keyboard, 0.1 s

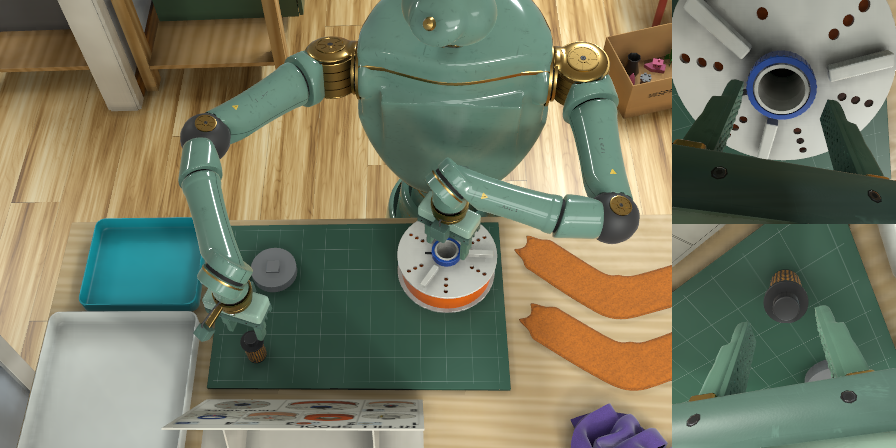R -292 1436 714, 0 100 0, -93 0 36, 50. L 96 1458 892, 0 100 0, 83 0 -56, 64. Base. Camera 1571, -7 83 55, 100 9 0

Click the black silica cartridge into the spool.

L> d6 r12 s4 q3
